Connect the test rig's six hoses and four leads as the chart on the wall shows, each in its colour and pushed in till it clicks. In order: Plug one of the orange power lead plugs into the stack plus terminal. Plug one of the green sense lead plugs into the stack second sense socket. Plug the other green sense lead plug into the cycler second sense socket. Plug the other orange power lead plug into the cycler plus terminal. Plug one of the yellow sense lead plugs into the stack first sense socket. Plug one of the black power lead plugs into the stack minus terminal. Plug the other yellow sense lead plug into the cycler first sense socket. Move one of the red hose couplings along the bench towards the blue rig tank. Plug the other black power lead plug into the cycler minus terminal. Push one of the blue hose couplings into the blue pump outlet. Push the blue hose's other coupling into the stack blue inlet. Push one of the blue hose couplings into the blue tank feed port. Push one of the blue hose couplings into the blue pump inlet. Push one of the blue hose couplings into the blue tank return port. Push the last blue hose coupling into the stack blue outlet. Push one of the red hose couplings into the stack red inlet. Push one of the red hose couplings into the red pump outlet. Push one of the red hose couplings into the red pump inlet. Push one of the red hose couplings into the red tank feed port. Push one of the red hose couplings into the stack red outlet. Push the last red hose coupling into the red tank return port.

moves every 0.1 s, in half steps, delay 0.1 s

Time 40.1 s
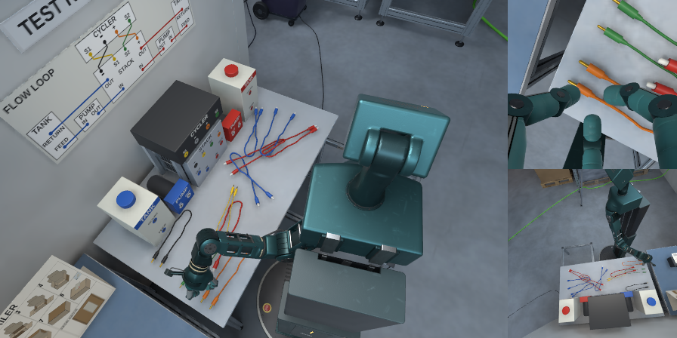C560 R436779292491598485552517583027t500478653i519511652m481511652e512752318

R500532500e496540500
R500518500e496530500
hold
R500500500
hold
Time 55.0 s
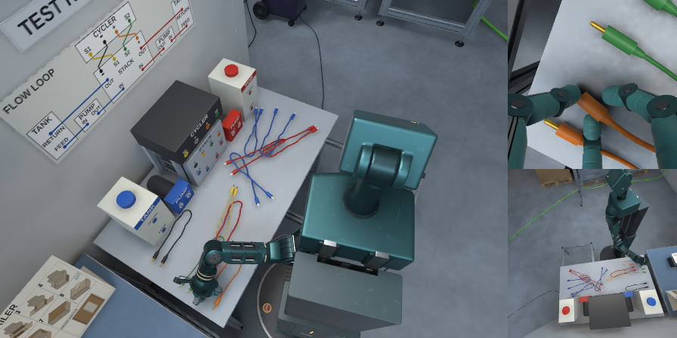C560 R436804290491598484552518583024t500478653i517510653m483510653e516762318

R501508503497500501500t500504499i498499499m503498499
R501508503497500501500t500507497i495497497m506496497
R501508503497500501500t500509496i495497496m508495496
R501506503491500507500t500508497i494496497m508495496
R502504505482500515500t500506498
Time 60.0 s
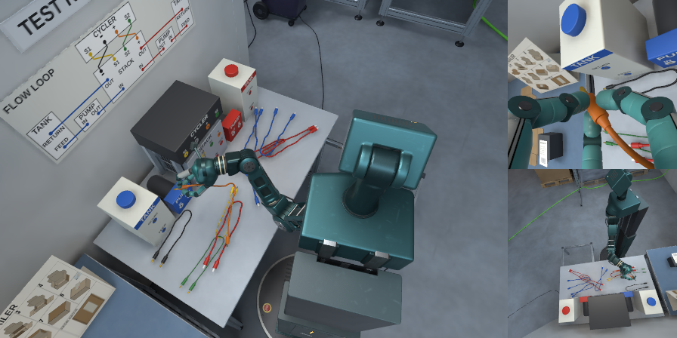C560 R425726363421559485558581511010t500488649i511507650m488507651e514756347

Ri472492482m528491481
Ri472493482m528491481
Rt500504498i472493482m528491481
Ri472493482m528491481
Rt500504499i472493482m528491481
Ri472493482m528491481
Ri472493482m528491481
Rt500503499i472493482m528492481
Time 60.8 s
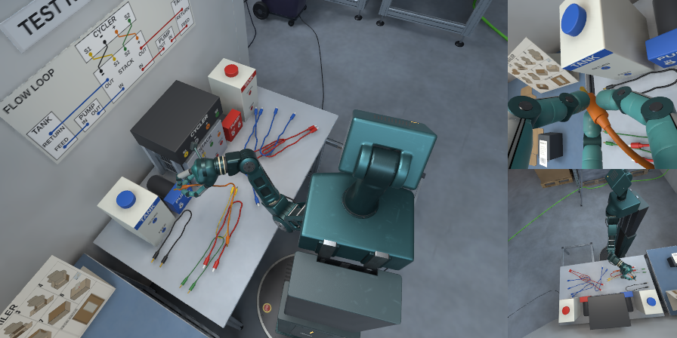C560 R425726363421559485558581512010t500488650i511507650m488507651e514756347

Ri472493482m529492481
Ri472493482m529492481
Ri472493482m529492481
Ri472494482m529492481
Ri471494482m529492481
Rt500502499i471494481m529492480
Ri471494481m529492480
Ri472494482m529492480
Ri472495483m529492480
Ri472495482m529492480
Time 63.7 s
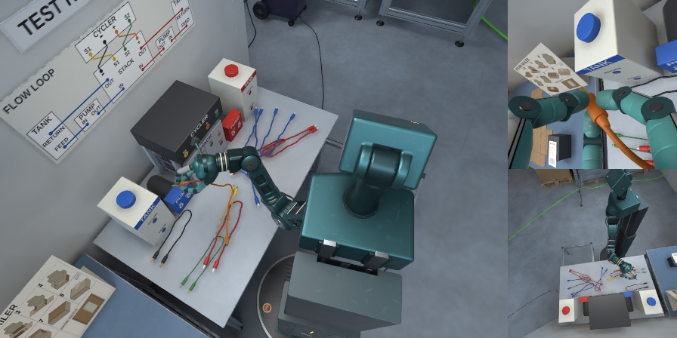C560 R426717363417553484552585510010t500488650i511507650m488507651e512755349

R471444521500506500500i472494482m529492480
R459456530501508492500i472494482m529492480
R456468533502508488500i472494482m529492480
R459480530500508487500i471494481m530492479
R468488522500506489500i471494481m530492479
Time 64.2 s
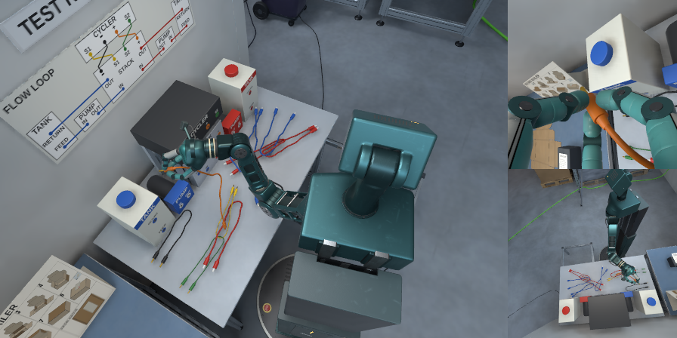C560 R418704369417555489554584507010t500487650i511507650m488507651e501745356

R485496512i471494482m530492479
Ri472494482m530492479
Ri472494482m530492479
Ri472494482m530492479
Ri471494482m530492479
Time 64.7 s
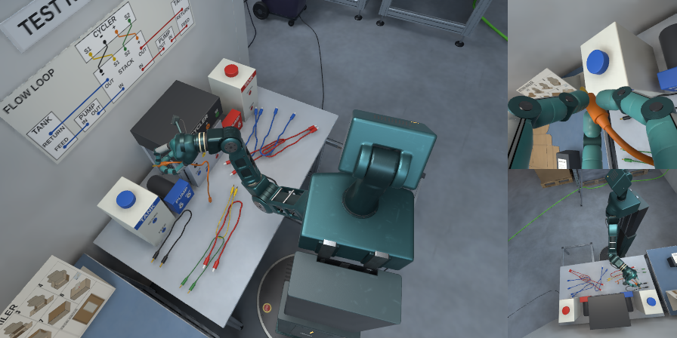C560 R414703372420559491558581506010t500487650i511507650m488507651e497740358

Ri471494482m530492479
Ri472494482m530492479
Ri472494482m530492479
Ri472494482m530492479
Ri471494482m530492479
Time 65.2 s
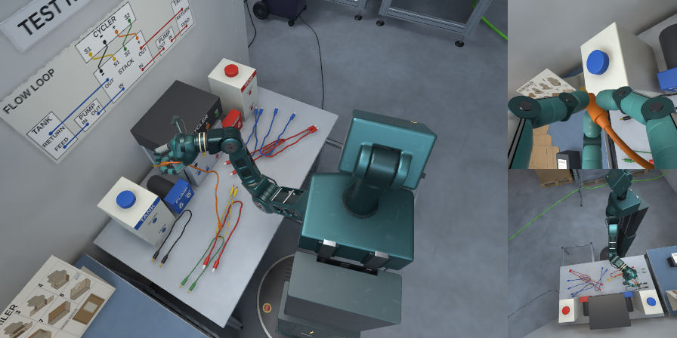C560 R414703372419559491558581506010t500487650i511507650m488507651e497740358

Ri472494482m530492479
Ri472494482m530492479
Ri472494482m530492479
Ri472494482m530492479
Ri472494482m530492479
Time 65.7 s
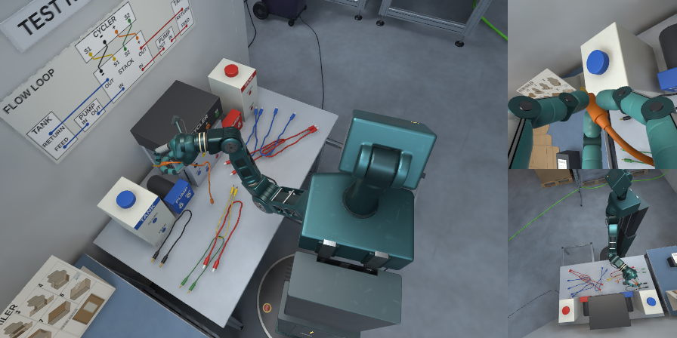C560 R414703372419559491558581506010t500487650i511507650m488507651e497740358

Ri472494482m530492479
Ri472494482m530492479
Ri472494482m530492479
Ri472494482m530492479
Ri472494482m530492479
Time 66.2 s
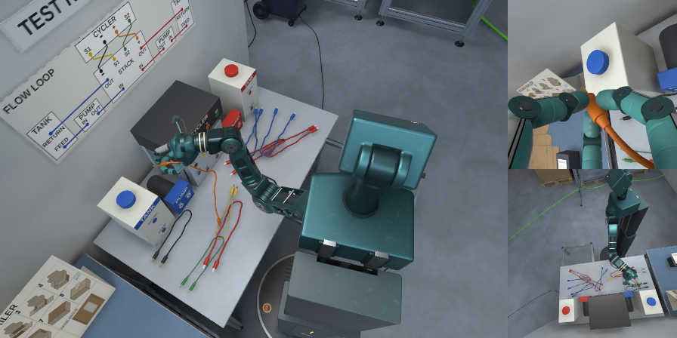C560 R414703372419559491558581506010t500487650i511507650m488507651e497740358

Ri472494482m530492479
Ri472494482m530492479
Ri472494482m530492479
Ri472494482m530492479
Ri472494482m530492479
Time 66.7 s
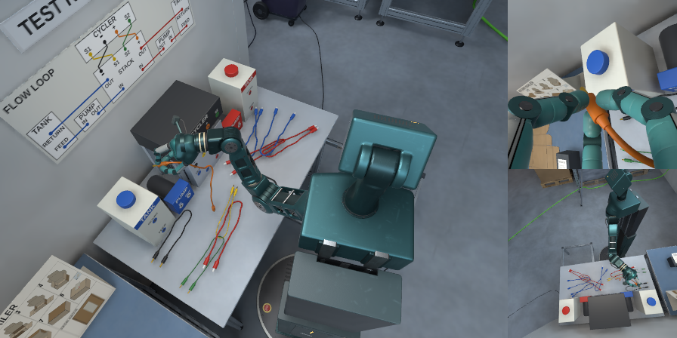C560 R414703372419559491558581506010t500487650i511507650m488507651e497740358

Ri472494482m530492479
Ri472494482m530492479
Ri472494482m530492479
Ri472494482m530492479
Ri472494482m530492479
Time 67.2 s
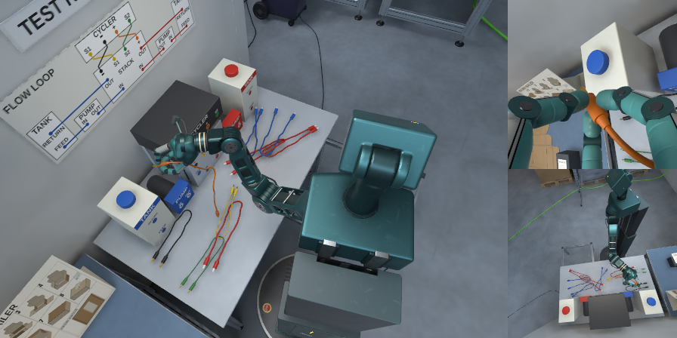C560 R414703372419559491558581506010t500487650i511507650m488507651e497740358

Ri472494482m530492479
Ri472494482m530492479
Ri472494482m530492479
Ri472494482m530492479
Ri472494482m530492479
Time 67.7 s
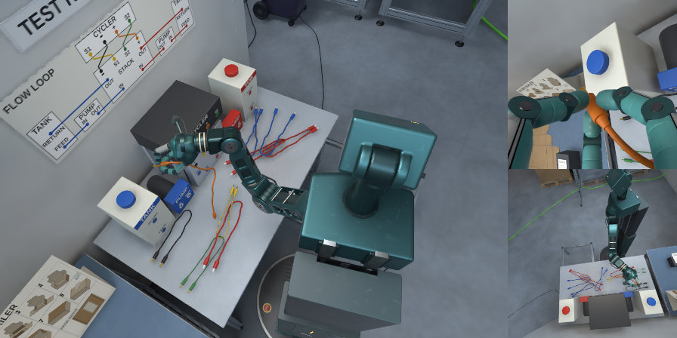C560 R414703372419559491558581506010t500487650i511507650m488507651e497740358

Ri472494482m530492479
Ri472494482m530492479
Ri472494482m530492479
Ri472494482m530492479
Ri472494482m530492479
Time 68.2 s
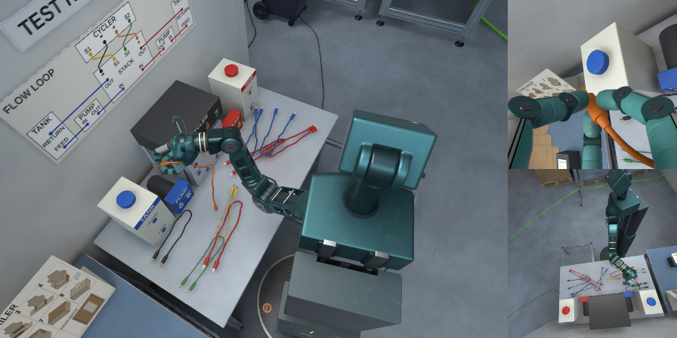C560 R414703372419559491558581506010t500487650i512507650m488507651e497740358

Ri472494482m530492479
Ri472494482m530492479
Ri472494482m530492479
Ri472494482m530492479
Ri472494482m530492479
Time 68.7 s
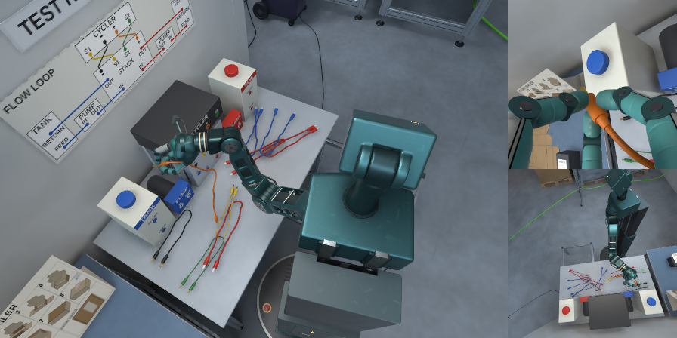C560 R414703372419559491558581506010t500487650i511507650m488507651e497740358

Ri472494482m530492479
Ri472494482m530492479
Ri472494482m530492479
Ri472494482m530492479
Ri472494482m530492479
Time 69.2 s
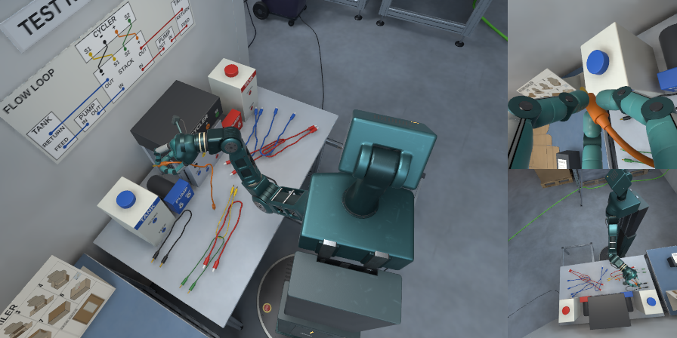C560 R414703372419559491558581506010t500487650i512507650m488507651e497740358

Ri472494482m530492479
Ri472494482m530492479
Ri472494482m530492479
Ri472494482m530493479
Ri472494482m530493479
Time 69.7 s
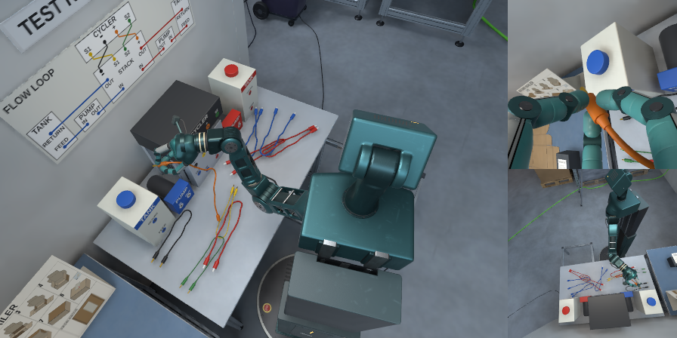C560 R414703372419559491558581506010t500487650i512507650m488507651e497740358

Ri472494483m530493480
Ri472494483m530493480
Ri472494483m530493480
Ri472494482m530493479
Ri472494482m530493479
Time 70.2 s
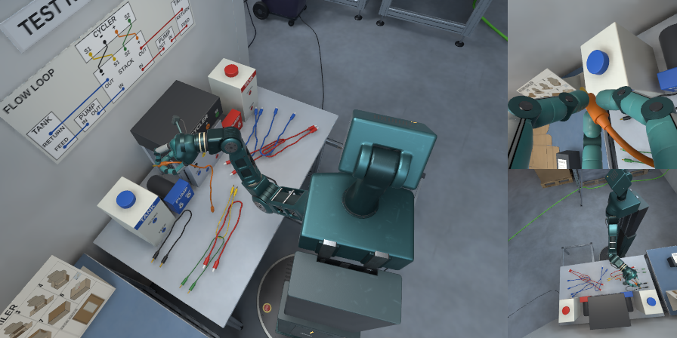C560 R414703372419559491558581506010t500487650i511507650m488507651e497740358

Ri472494483m530493480
Ri472494483m530493480
Ri472494482m530493480
Ri472494482m530493480
Ri472494482m530493480
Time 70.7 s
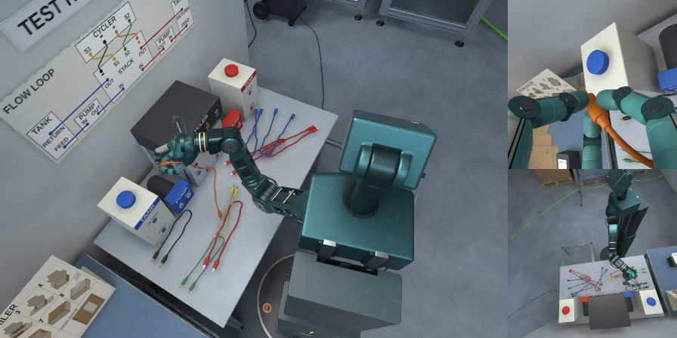C560 R414703372419559491558581506010t500487650i511507650m488507651e497740358

Ri472494482m530493480
Ri472494482m530493480
Ri472494482m530493480
Ri472494482m530493480
Ri472494482m530493480
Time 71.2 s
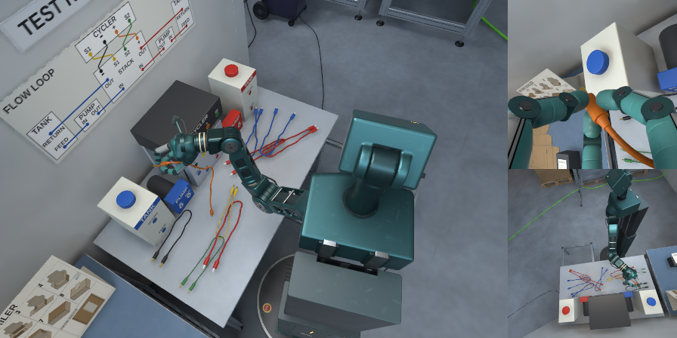C560 R414703372419559491558581506010t500487651i511507650m488507651e497740358

Rt499503499i472494482m530493480
Rt499503499i472494482m530493480
Rt499503499i472494482m530493480
Ri472494482m530493480
Rt499503499i472494482m530493480
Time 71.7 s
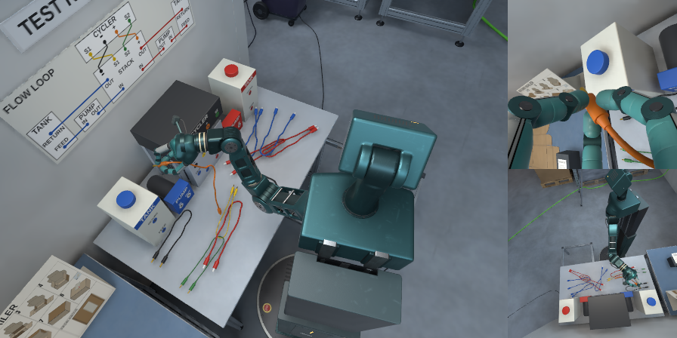C560 R414703372419559491558581506010t500487651i511507650m488507651e497740358

Rt499503499i472494482m530493480
Rt499503499i472494482m530493480
Rt499503499i472494482m530493480
Rt499503499i472494482m530493480
Rt499503499i472494482m530493480
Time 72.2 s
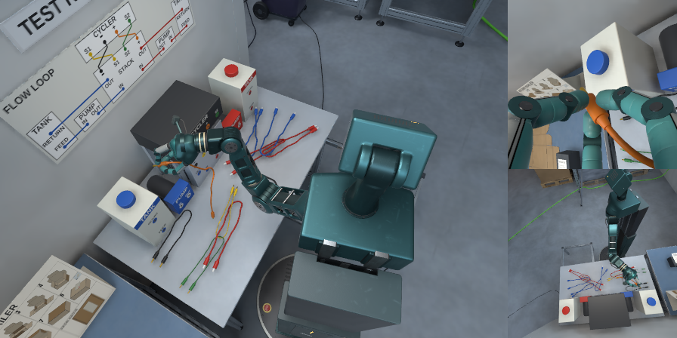C560 R414703372419559491558581506010t500487651i511507650m488507651e497740358

Rt499503499i472494482m530493480
Rt499503499i472494482m530493480
Rt499503499i472494482m530493480
R490498509501498498500t499503499i472494482m530493480
R471496526501494498500i472494482m530493480
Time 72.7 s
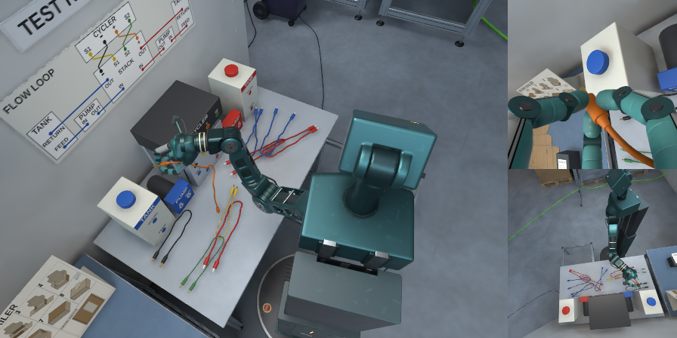C560 R414703372419559491558581506010t500487651i511507650m488507651e497740358

R469506544i472494482m530493480
R489528558502500501500i472494482m530493480
R518548556502508501500i472494482m530493480
R545558545500516500500i472494482m530493480
R560558535501520498500i472494482m530493480
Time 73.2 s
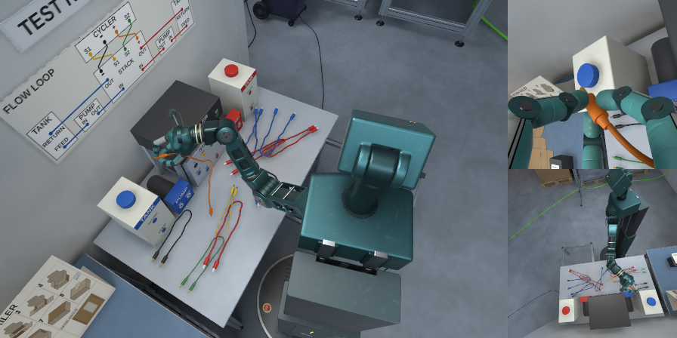C560 R410708383420559491559580507010t500487651i511507650m488507651e498739362

R563558532502520494500i472494482m530493480
R560558533501518492500i472494482m530493480
R560558535499518491500i472494482m530493480
R561558537499518491500i472494482m530493480
R561556536499516491500i472494482m530493480
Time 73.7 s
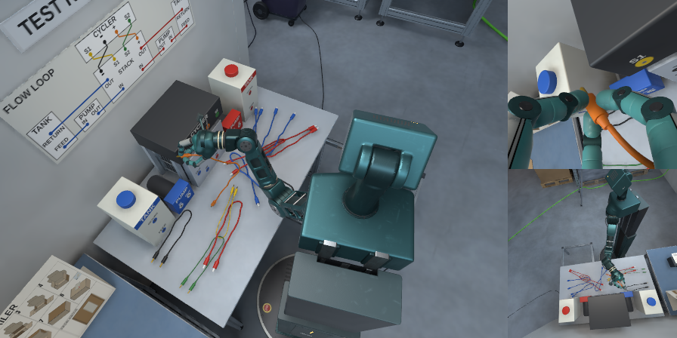C560 R426723393422563505563578497010t500487651i511507650m488507651e512751357

R562556534500516489500t499503498i472494482m530493480
R560556533498518489500t499503498i472494482m530493480
R553550530497516490500i472494482m530493480
R542538526498512493500t499503499i472494482m530493480
R526524516500508494500t499503499i472494482m530493480
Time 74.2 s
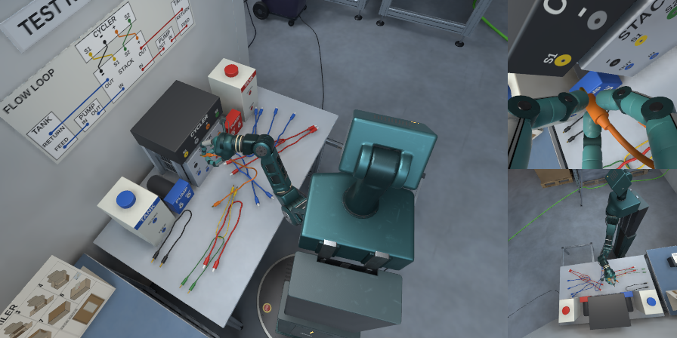C560 R442738402429569515567572485010t500487650i511507650m488507651e522757352

R512512507t499503499i472494482m530493480
Rt499503499i472494482m530493480
Rt499503499i472494482m530493480
Rt499503499i472494482m530493480
Rt499503499i472494482m530493480
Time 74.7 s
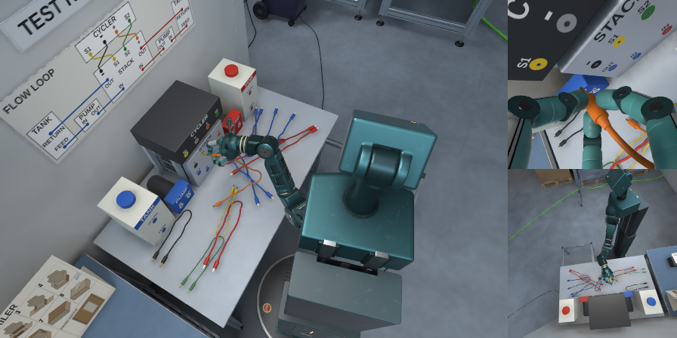C560 R446741405432571518569571483010t500487650i511507650m488507651e524758351

Rt499503499i472494482m530493480
Rt499503499i472494482m530493480
Rt499503499i472494482m530493480
Rt499503499i472494482m530493480
Rt499503499i472494482m530493480
Rt499503499i472494482m530493480
Rt499503499i472494482m530493480
Rt499503499i472494482m530493480
Rt499503499i472494482m530493480
R508508514499502502500t499503499i472494482m530493480
R517520530502506505500t499503499i472494482m530493480
R529534549503512510500i472494482m530493480
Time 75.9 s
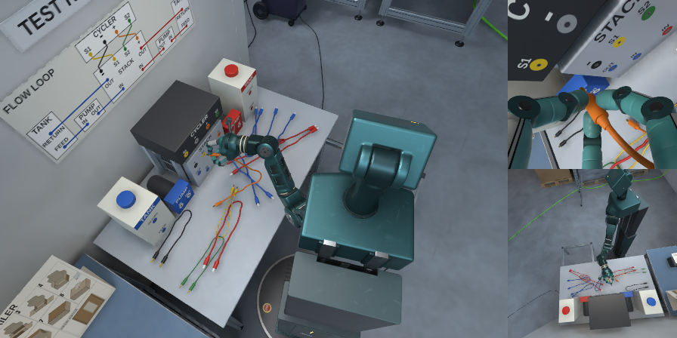C560 R446742406431571518568571483010t500487650i511507650m488507651e525758351

R536544563504516512500i472494482m530493480
R541552573506520513500i472494482m530493480
R544556578508520514500i472494482m530493480
R544554578508520514500i472494482m530493480
R540552575508520514500i472494482m530493480
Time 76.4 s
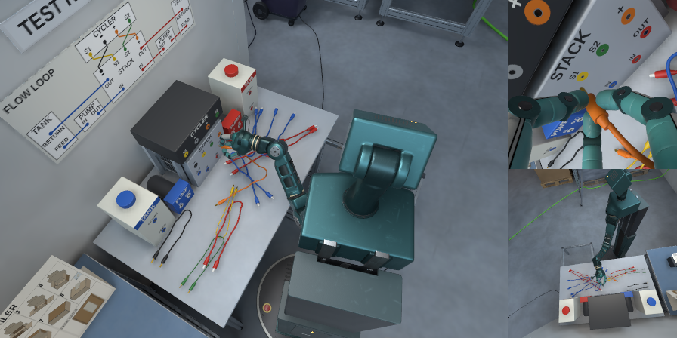C560 R455753423428562531558578477010t500487650i511507650m488507651e532761348

R524550567507518511500i472494482m530493480
R502550558504514508500i472494482m530493480
R484540543502508505500i472494482m530493480
R475530527i472494482m530493480
R481518512i472494482m530493480
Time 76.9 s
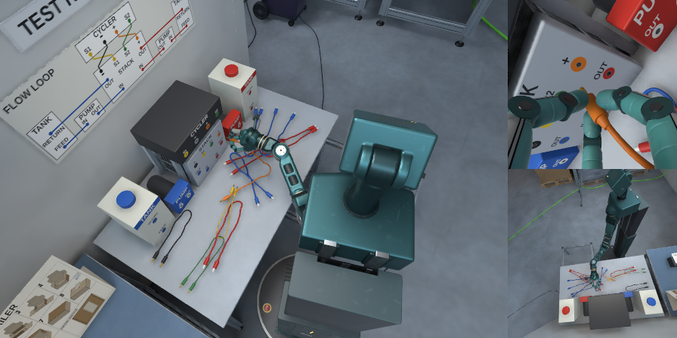C560 R459766439427554543547584473010t500487650i511507650m488507651e533761350

R492506504i472494482m530493480
Ri472494482m530493480
Ri472494482m530493480
Ri472494482m530494480
Ri472494482m530494480
